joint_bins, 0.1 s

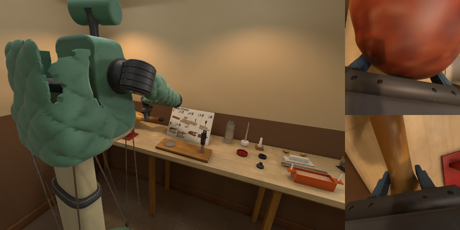R joints 68 -9 -92 62 -113 88 -22, 761 316 124, 1 -13 -99, -100 -8 0, 57. L joints 69 67 -103 74 -50 56 -100, 739 610 68, 4 -53 -85, -100 -9 0, 110. Torso joints 936. Base. Camera -400 -709 695, 80 50 -32, 54 -84 3

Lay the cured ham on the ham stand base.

129 134 128 138 129 130 130 109 129 130 128 136 126 124 134 255 128 128 128 128
